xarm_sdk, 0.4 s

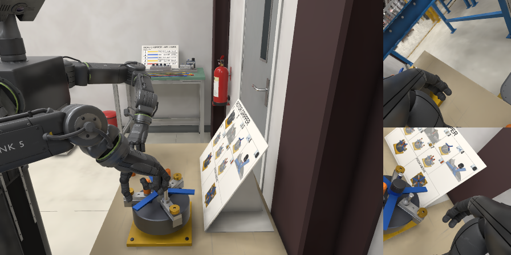R 442 -301 211, 0 0 -100, 91 42 0, 51, tips 13 7 104, 20 71 105, 5 71 105, -8 34 55, -18 33 50. L 352 48 108, 1 -1 -100, 26 96 -1, 50, tips 12 -8 104, 20 -70 105, 5 -70 105, -8 -34 55, -18 -33 50. Base. Camera 535 -759 542, 1 93 -38, 100 -2 -1
right.set_servo_cartesian([442.4, -301.2, 210.7, 180.0, 0.1, 114.8])
right.set_gripper_position(535)
right.move_thumb(12.5, 7.3, 103.8)
right.move_index(20.2, 70.5, 105.2)
right.move_middle(5.5, 70.7, 104.9)
right.move_ring(-8.3, 34.3, 55.3)
right.move_little(-18.2, 32.7, 50.3)
left.set_servo_cartesian([351.8, 48.1, 108.0, -179.7, 0.7, 164.8])
left.set_gripper_position(526)
left.move_thumb(12.2, -7.8, 104.1)
left.move_index(19.5, -70.2, 105.4)
left.move_middle(5.4, -70.3, 105.1)
left.move_ring(-8.1, -33.7, 55.3)
left.move_little(-17.6, -33.0, 50.1)
base.move(0.0, 0.0, 0.0)

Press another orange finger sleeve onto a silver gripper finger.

right.set_servo_cartesian([442.2, -300.8, 210.8, 180.0, 0.1, 114.7])
right.set_gripper_position(539)
right.move_thumb(11.9, 7.4, 103.7)
right.move_index(20.2, 70.3, 105.0)
right.move_middle(5.5, 71.5, 104.4)
right.move_little(-17.7, 32.8, 49.8)
left.set_servo_cartesian([333.0, 102.4, 69.6, -180.0, 0.2, 164.6])
left.set_gripper_position(521)
left.move_thumb(12.3, -8.8, 104.0)
left.move_index(19.5, -70.4, 105.4)
left.move_middle(5.4, -70.5, 105.1)
left.move_little(-17.4, -33.0, 50.3)
base.move(-0.2, 0.2, 0.0)
